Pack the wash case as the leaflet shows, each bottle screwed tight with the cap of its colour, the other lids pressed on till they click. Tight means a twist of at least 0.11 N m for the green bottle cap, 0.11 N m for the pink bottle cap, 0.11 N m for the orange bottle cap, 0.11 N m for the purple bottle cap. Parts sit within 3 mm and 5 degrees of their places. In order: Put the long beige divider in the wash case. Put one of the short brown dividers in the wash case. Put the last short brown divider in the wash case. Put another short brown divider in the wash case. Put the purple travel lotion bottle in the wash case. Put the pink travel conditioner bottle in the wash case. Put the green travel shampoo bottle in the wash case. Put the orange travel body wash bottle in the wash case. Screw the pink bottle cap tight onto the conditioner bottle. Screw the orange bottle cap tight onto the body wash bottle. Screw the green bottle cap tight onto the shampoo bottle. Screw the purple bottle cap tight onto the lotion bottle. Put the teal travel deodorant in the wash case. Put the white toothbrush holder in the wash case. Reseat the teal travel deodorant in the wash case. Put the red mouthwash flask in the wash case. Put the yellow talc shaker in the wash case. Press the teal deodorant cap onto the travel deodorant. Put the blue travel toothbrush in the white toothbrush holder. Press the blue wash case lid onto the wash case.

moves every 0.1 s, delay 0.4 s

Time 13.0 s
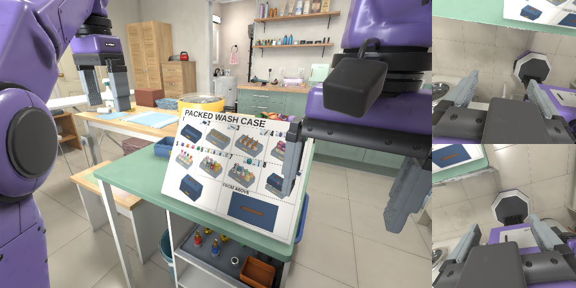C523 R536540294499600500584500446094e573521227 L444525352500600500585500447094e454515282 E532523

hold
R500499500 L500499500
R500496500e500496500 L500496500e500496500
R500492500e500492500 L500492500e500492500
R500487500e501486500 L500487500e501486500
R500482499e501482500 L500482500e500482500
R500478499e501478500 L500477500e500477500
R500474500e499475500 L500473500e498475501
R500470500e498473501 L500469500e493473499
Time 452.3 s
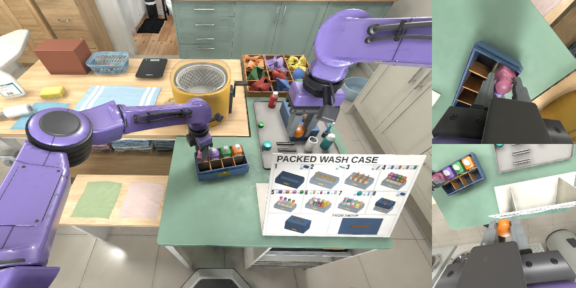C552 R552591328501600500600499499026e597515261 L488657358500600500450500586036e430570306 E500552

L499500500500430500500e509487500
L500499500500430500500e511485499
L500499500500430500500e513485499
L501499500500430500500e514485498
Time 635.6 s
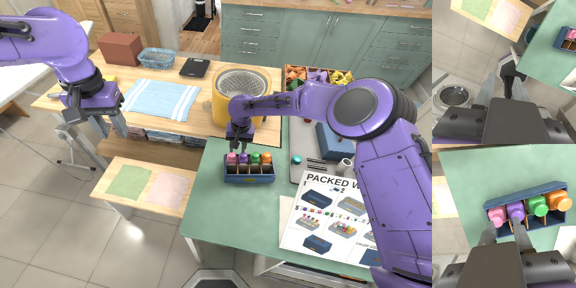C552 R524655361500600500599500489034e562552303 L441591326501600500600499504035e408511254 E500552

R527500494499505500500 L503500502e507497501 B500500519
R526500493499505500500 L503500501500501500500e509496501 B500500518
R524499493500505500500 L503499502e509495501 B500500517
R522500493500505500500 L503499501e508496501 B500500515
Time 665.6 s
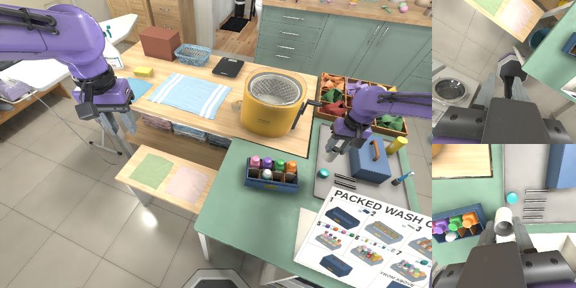C552 R605641350501600499597499478036e609541280 L445591329501600500600499500035e422506254 E500552

R456499510e480500513
R456499509e479501513
R455500508500499500500e478501513
R457500505
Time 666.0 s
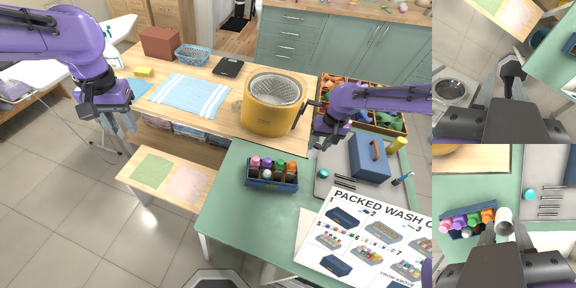C552 R590640354501600499598499479036e601538285 L445591329501600500600499500035e422506254 E500552

R458500501
R459500494501499500500
R460501488
R461501482500498501500
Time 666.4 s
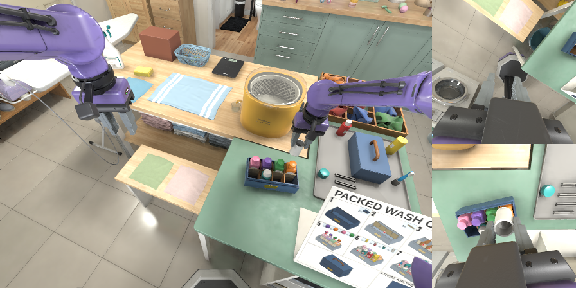C552 R575640357500600499598499479036e594538290 L445591329501600500600499500035e422506254 E500552

R461502480
R461502480500498501500
R463504482e482494501
R469510484500499500500e484499503
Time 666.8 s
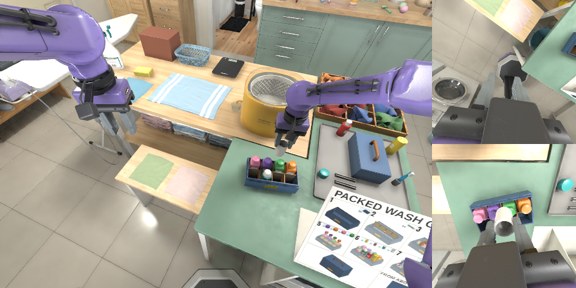C552 R561640356501600500598499480036e586536292 L445591329501600500600499500035e422506254 E500552

R476518486
R484526488
R490530490
R495528493
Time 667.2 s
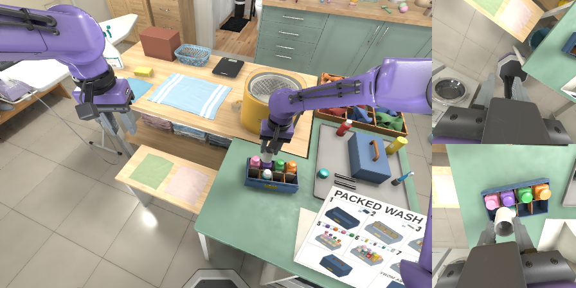C552 R547641349500600500598500482036e579533293 L445591329501600500600499500035e422506254 E500552

R497522495
R499513497
hold
hold
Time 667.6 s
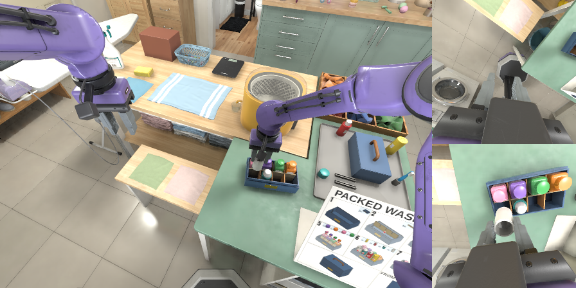C552 R541649345500600499599500483036e574535295 L445590329501600500600499500035e422506254 E500552

hold
hold
R500501500
R500502500
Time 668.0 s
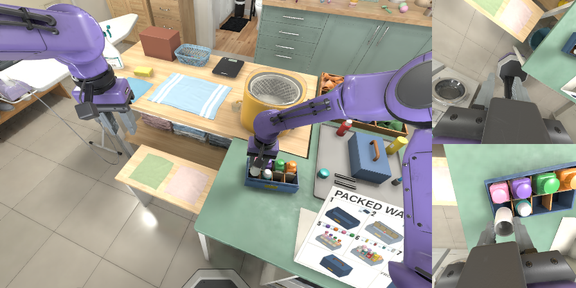C552 R540655344500600499598500483036e572538297 L445591329501600500600499500035e422506254 E500552

R500503500
R501504500
R500505500
R500507500
R500507500
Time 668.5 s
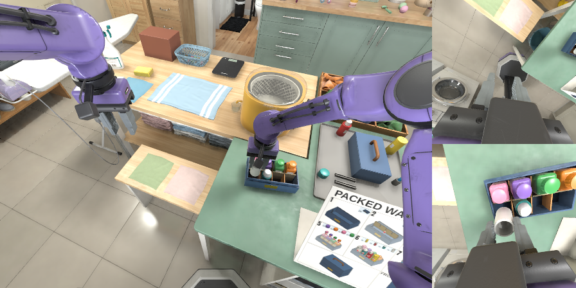C552 R540655344500600499598500483036e572538297 L445591329501600500600499500035e422506254 E500552

R500507500
R500506500
R500507500
R500507500
